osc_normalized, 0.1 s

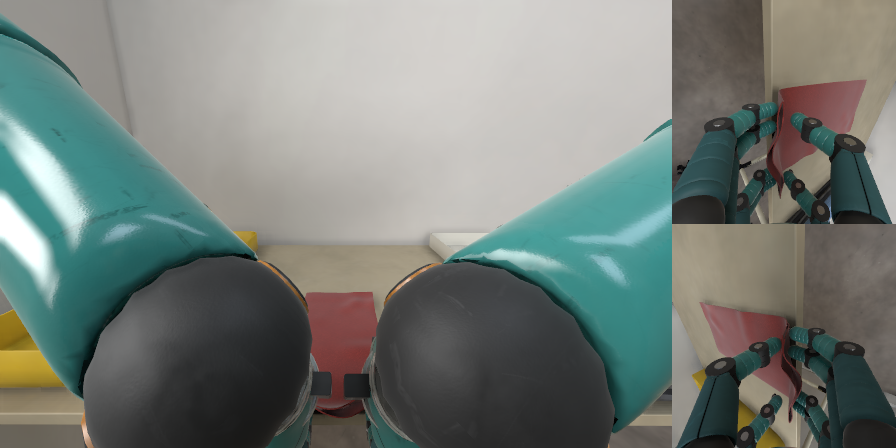R 417 -52 27, 60 0 -80, -80 0 -60, 7, tips 0 -11 143, 12 14 145, -12 11 145. L 417 46 28, 59 0 -81, 81 -1 59, 14, tips 0 16 145, 12 -15 146, -12 -16 146. Base. Head 0 14. Camera 201 0 287, 97 0 -25, 0 -100 0

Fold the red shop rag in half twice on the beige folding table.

[0.000, 0.000, 0.000, 0.000, -0.012, 0.000, 0.75, 0.000, 0.000, 0.000, 0.000, -0.007, 0.001, 0.000, 0.000, 0.000, 0.004, 0.000, -0.002, 0.000, -0.010, -0.001, 0.75, 0.000, 0.009, 0.006, 0.000, -0.009, 0.003, 0.000, 0.000, 0.000, 0.000, 0.000, 0.000, 0.000, 0.000]
